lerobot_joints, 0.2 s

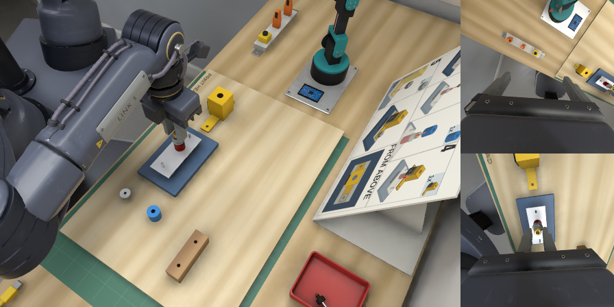R joints 34 62 86 110 -71 97 -172, 403 -119 861, 0 0 -100, 90 -43 0, 21. L joints -8 25 -2 68 -19 89 7, 512 252 1021, 0 0 -100, 0 -100 0, 110. Torso joints 405. Base. Camera 604 -531 1459, -12 53 -84, 98 19 -2
{"right_j1.pos": 34.4, "right_j2.pos": 62.0, "right_j3.pos": 86.4, "right_j4.pos": 109.8, "right_j5.pos": -70.5, "right_j6.pos": 96.8, "right_j7.pos": -172.5, "right_grip.pos": 19, "left_j1.pos": -7.8, "left_j2.pos": 24.8, "left_j3.pos": -2.1, "left_j4.pos": 68.5, "left_j5.pos": -19.1, "left_j6.pos": 88.9, "left_j7.pos": 6.6, "left_grip.pos": 100, "t1.pos": 405.1, "forward.pos": 0.0, "left.pos": 0.0, "turn_left.pos": 0.0}

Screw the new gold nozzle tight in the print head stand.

{"right_j1.pos": 34.5, "right_j2.pos": 69.9, "right_j3.pos": 92.7, "right_j4.pos": 109.6, "right_j5.pos": -75.4, "right_j6.pos": 105.0, "right_j7.pos": -172.2, "right_grip.pos": 19, "left_j1.pos": -7.8, "left_j2.pos": 24.7, "left_j3.pos": -2.1, "left_j4.pos": 68.6, "left_j5.pos": -19.1, "left_j6.pos": 88.9, "left_j7.pos": 6.6, "left_grip.pos": 100, "t1.pos": 405.3, "forward.pos": 0.0, "left.pos": 0.0, "turn_left.pos": 0.0}
